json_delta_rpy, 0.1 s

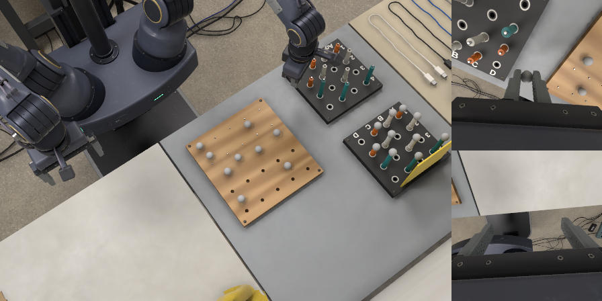R 385 -225 1060, 0 0 -100, 0 -100 0, 110. L 426 373 901, 0 0 -100, 43 -90 0, 18. Base. Camera 939 -141 2063, -36 19 -92, 56 83 -5

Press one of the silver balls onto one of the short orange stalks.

{"left": {"position": {"x": -4.8, "y": 22.6, "z": 3.8}, "grip": 0.00}}
